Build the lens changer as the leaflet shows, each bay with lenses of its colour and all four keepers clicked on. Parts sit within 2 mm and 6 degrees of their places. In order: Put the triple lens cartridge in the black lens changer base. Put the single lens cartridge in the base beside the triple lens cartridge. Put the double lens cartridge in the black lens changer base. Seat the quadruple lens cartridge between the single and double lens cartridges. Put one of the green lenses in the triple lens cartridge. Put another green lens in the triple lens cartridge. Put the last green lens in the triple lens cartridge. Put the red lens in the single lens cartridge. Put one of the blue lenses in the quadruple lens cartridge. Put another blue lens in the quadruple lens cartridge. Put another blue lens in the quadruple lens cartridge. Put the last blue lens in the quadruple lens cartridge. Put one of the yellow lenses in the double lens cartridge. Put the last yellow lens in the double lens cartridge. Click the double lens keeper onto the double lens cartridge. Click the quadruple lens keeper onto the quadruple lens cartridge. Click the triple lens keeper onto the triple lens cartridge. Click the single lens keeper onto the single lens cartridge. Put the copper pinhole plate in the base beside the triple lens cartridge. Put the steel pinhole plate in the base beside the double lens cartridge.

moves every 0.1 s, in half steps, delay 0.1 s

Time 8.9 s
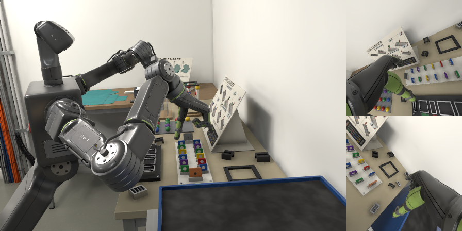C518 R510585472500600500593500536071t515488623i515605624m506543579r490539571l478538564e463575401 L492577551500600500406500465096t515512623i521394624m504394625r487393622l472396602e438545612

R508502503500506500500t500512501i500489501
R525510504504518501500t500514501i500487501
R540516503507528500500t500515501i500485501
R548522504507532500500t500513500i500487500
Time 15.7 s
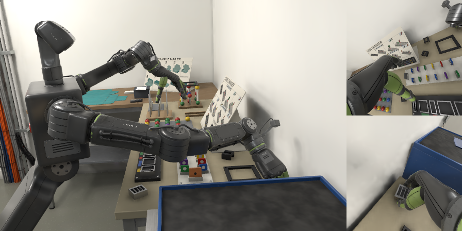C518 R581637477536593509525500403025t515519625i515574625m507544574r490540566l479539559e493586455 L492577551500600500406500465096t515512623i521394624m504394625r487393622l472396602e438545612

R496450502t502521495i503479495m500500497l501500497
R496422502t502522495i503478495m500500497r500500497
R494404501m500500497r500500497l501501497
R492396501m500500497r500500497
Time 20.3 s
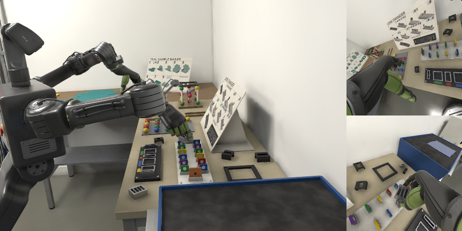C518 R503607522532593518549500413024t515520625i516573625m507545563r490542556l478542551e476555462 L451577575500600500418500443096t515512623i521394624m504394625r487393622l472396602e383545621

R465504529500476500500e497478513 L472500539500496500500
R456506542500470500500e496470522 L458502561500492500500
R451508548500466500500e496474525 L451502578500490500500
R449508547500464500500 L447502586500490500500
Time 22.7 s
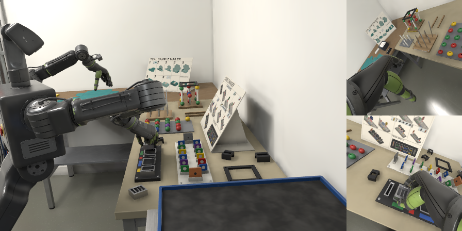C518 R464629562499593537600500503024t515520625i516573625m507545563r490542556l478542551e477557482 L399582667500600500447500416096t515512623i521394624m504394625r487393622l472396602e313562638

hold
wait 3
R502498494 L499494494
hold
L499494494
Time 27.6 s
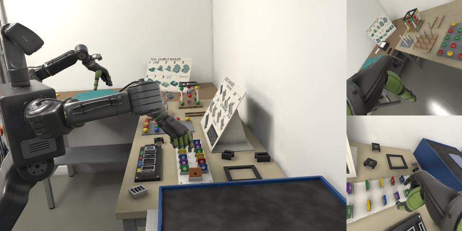C518 R504619520513598514573500432036t515511624i515582625m507543574r490540566l479539560e475553456 L399582667500600500447500415096t515512623i521394624m504394625r487393622l472396602e313562638

R569498427494536505500
R569498427495536506500
R569498427495534506500
R570498425495534506500
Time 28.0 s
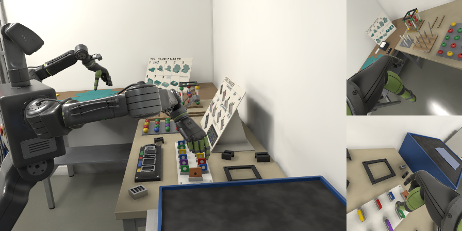C518 R519619504511599507552500414036t515511624i515582625m507543574r490540566l479539560e474555452 L399582667500600500447500415096t515512623i521394624m504394625r487393622l472396602e313562638

R569498427495536506500
R569498427497536508500
R567498428498534506500
R566500430498534506500
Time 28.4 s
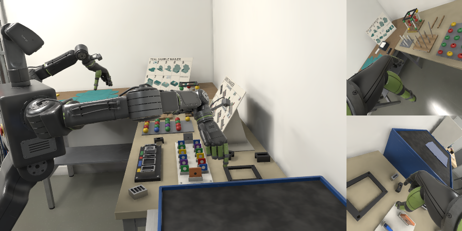C518 R535619488505600502527500404036t515511624i515582625m507543574r490540566l479539560e476557455 L399582667500600500447500415096t515512623i521394624m504394625r487393622l472396602e313562638

R560506435498532506500
R546522450499528504500
R530538467498522503500
R515544484499514502500
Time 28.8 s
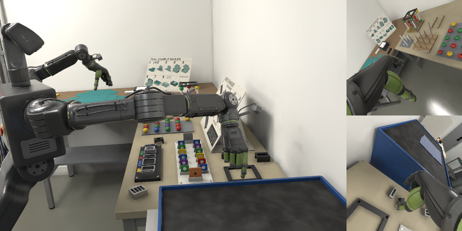C518 R547623475500600501504501400036t515511624i515582625m507543574r490540566l479539560e478564468 L399582666500600500447500415096t515512623i521394624m504394625r487393622l472396602e313562638

R504538495
R498528499
R498516499
R498506499
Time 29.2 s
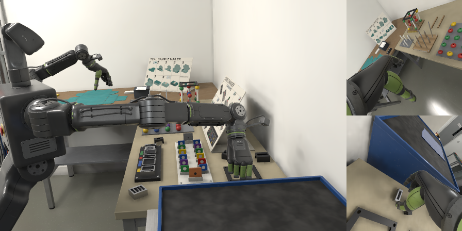C518 R548630474500600500499500400036t515511624i515582625m507543574r490540566l479539560e478568470 L399582667500600500447500415096t515512623i521394624m504394625r487393622l472396602e313562638

hold
hold
hold
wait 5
R496498499
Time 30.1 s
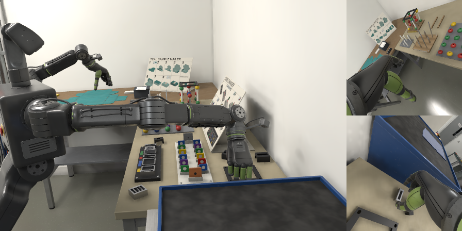C518 R548631474500600500500500400036t515511624i515582625m507543574r490540566l479539560e478568471 L399582667500600500447500415096t515512623i521394624m504394625r487393622l472396602e313562638

hold
hold
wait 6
R496512499
R494526501
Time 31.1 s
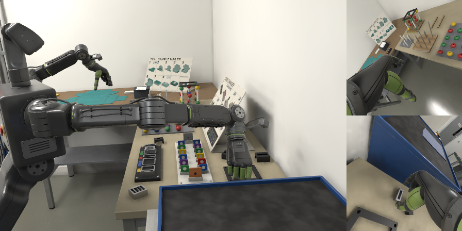C518 R548631474500600500500500400036t515511624i515582625m507543574r490540566l479539560e478569470 L399582667500600500447500415096t515512623i521394624m504394625r487393622l472396602e313562638

R494528501
R496520499
R497510500
hold
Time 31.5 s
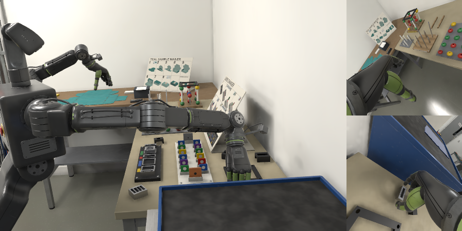C518 R547637474500600500500500400036t515511624i515582625m507543574r490540566l479539560e478571471 L399582667500600500447500415096t515512623i521394624m504394625r487393622l472396602e313562638

hold
hold
R497498498t500505500i500495500
R498498496
Ri500495500
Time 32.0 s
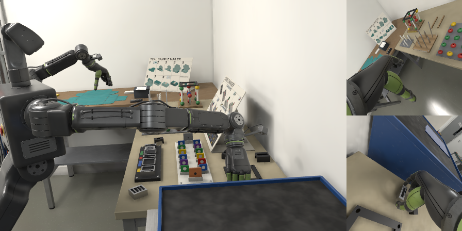C518 R548637474500600500500500400031t515515624i515579625m507543574r490540566l479539560e478571471 L399582667500600500447500415096t515512623i521394624m504394625r487393622l472396602e313562638

Rt500504500i500495500
Rt500504500i500495500
Ri500495500
Rt499500500i500499500
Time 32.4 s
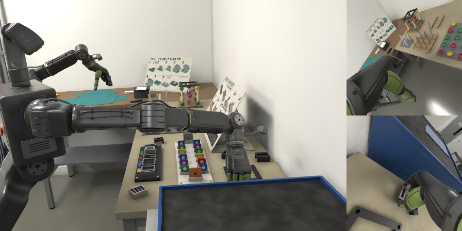C518 R548637474500600500500500400026t515517625i515574626m507543574r490540566l479539560e478571471 L399582667500600500447500415096t515512623i521394624m504394625r487393622l472396602e313562638

Rt500508499i501492499m500500499r500500499l500500499
Rt501516497i502484497m500500497r500500497l501500497
R498496499t502522495i503479494
R498476499498498499500m500500497r500500497l501501497
R497454500498494499500t502523495i502478494m500500497r500500497l501500497
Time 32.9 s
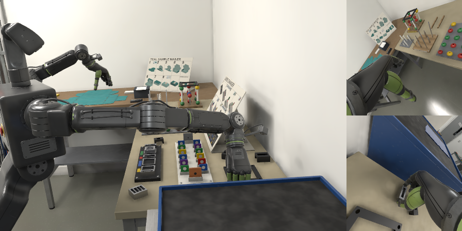C518 R548637474500600500500500400024t515519624i516572625m507543571r490540563l479539557e478570470 L399582667500600500447500415096t515512623i521394624m504394625r487393622l472396602e313562638

R497436498500482500500m500500497r500500497l500500498
R497426498500470500500m500500497r500500497l500500498
R497422498500464500500
R497424500502462501500m500500497r500501497l500501498e487450455
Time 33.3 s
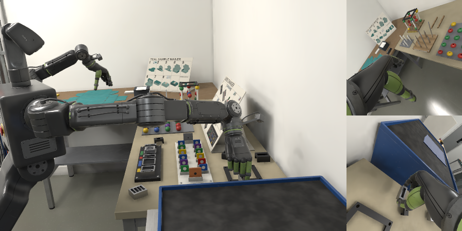C518 R547623474500600499517499401023t515519624i514572625m507543567r490540560l479539554e477560459 L399582666500600500447500415096t515512623i521394624m504394625r487393622l472396602e313562638

R490430510502464501500
R481436521500464500500
R469458537500464500500m500501498r499501498l500501499
R457480550500464500500
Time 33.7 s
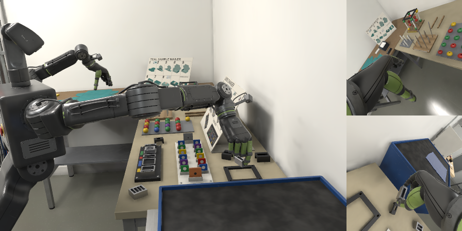C518 R546609477500600500541500409023t515519624i514572625m507543565r490541558l479540552e474553452 L399582666500600500447500415096t515512623i521394624m504394625r487393622l472396602e313562638

R452492556500462500500
R452498556500462500500
R452498556500464500500m500501499r500502499l500501499
R452498556502464501500
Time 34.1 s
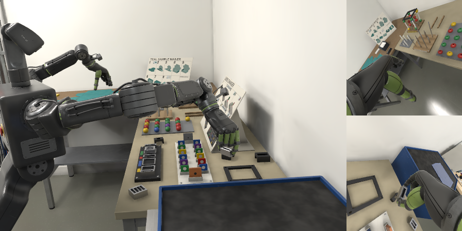C518 R536607488501600499565499424024t515519624i514572625m507544563r490542556l478541552e472551447 L399582667500600500447500415096t515512623i521394624m504394625r487393622l472396602e313562638

R452498556502464501500
R452498556502464501500
R452498556502464501500
R453498555500464500500e500490507
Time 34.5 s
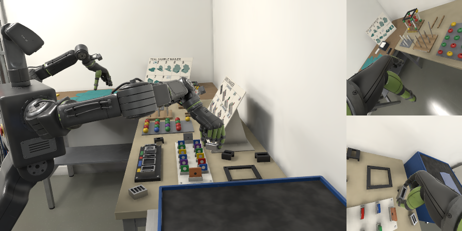C518 R524607503500600500585500448024t515519624i514572625m507545563r490543556l478542551e471551445 L399582667500600500447500415096t515512623i521394624m504394625r487393622l472396602e313562638

R452498556500462500500e500488510
R452498556502464501500
R452496556502464501500
R453498555500464500500
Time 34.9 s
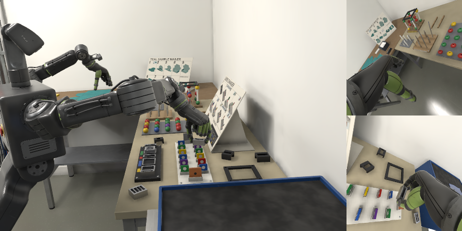C518 R513607516500600500597500474024t515519624i514572625m507545563r490543556l478542551e472549448 L399582667500600500447500415096t515512623i521394624m504394625r487393622l472396602e314562638

R453498555500462500500
R453498555500462500500
R453498555502464501500
R452498556502464501500
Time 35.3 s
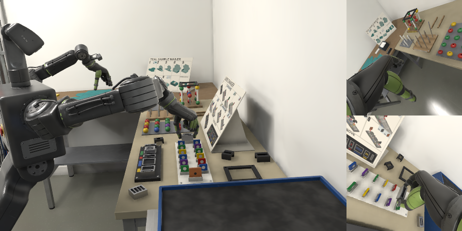C518 R503607529501600499600499503024t515519624i514572625m507545563r490543556l478542551e473548452 L399582667500600500447500415096t515512623i521394624m504394625r487393622l472396602e314562638

R452498556500464500500e505488526
R453498555500464500500t501523494e504488528
R458498548502468501500e503494525
R465498539502474501500
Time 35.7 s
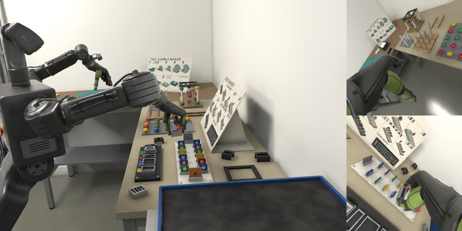C518 R493607541500600499595500530024t515519624i514572625m507545563r490543556l478542551e474546458 L399582667500600500447500415096t515512623i521394624m504394625r487393622l472396602e313562638

R479496521503484500500
hold
hold
R501498496500500500500
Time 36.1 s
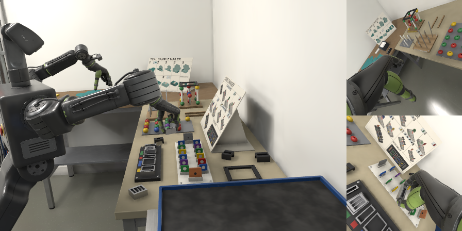C518 R489607546500600500592500539024t515520624i514573625m507545563r490543556l478542551e474546459 L399582667500600500447500415096t515512623i521394624m504394625r487393622l472396602e313562638

hold
hold
B499500493
B498501481
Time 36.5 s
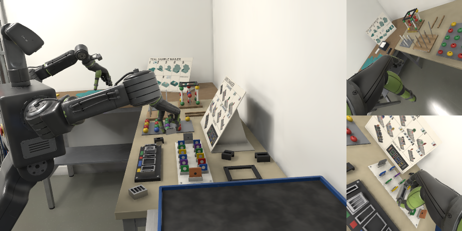C518 R489607545500600500592500538024t515520624i514573625m507545563r490543556l478542551e473546458 L400582666500600500446500416096t515512623i521394624m504394625r487393622l472396602e314562638

B498501467
B497501455
B496501445
B495502437
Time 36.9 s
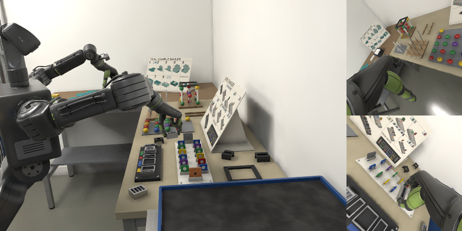C518 R491607527500600500597500526024t515520624i514573625m507545563r490543556l478542551e464546443 L418582659500600500435500424096t515512623i521394624m504394625r487393622l472396602e330562642

Rt500522495 B495502432
B494502429
B494502427
R498498499 B495502429
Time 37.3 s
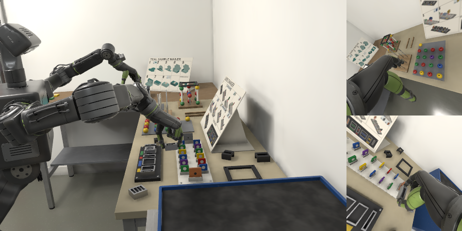C518 R489607497500600500600500504024t514520624i514572625m507545563r490543556l478542551e444546421 L446582642500600500420500440096t515512623i521394624m504394625r487393622l472396602e356562645

B495502433
B495501440
B496501449
B497501461
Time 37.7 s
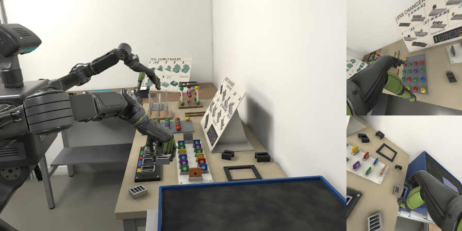C518 R483607475500600500599500487024t514520624i514572625m507545563r490543556l478542551e428546409 L465582625500600500411500454096t515512623i521394624m504394625r487393622l472396602e375562643

B498501473
B499500486
hold
hold
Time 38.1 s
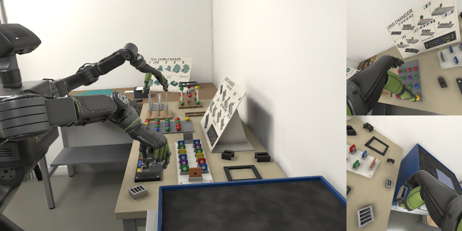C518 R479607466500600500598500480024t514520624i514572625m507545563r490543556l478542551e418546403 L472582617500600500408500460096t515512623i521394624m504394625r487393622l472396602e386562641

hold
Rt503522495
hold
hold
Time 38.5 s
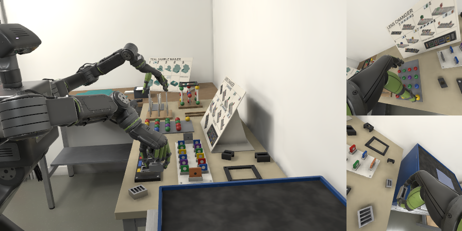C518 R479607466500600500598500481024t515519624i514572625m507545563r490543556l478542551e418546403 L472582617500600500408500460096t515512623i521394624m504394625r487393622l472396602e386562641

R494500518500498500500
R490504543500496500500
R488506569500496500500
R485508589500494500500
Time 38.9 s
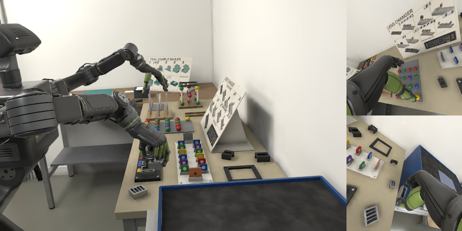C518 R477608475500600500599500483024t515519624i514572625m507545563r490543556l478542551e423545409 L472582617500600500408500460096t515512623i521394624m504394625r487393622l472396602e385562641

R483510595500492500500
R482508597500492500500
R482508597502492501500e538492582
R482508597503492500500
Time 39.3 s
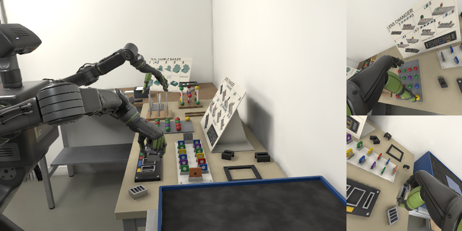C518 R474611497500600500599500489024t515519624i514572625m507545563r490543556l478542551e432544426 L472582617500600500408500460096t515512623i521394624m504394625r487393622l472396602e386562641

R482508597501494498500
R482510597500494500500
R483510595500492500500
R483508595501492498500
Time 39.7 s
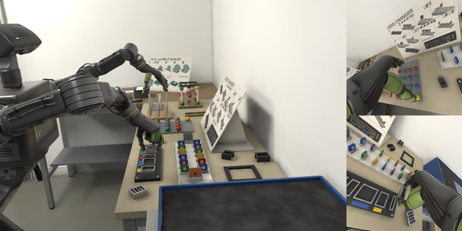C518 R470613519500600499600500494024t515519624i514572625m507545563r490543556l478542551e438545446 L472582617500600500408500460096t515512623i521394624m504394625r487393622l472396602e386562641

R481508594503492500500
R481510594502492501500
R483510588500492500500
R483516578501494498500e503542572
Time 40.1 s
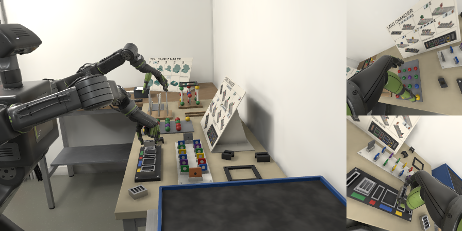C518 R467616540499600500600501500024t515519624i514572625m507545563r490543556l478542551e440548465 L472582617500600500408500460096t515512623i521394624m504394625r487393622l472396602e386562641

R489528554501496498500e508570546
R493540532501496498500e508580526
R496542515e505568514
R498536503e502552507
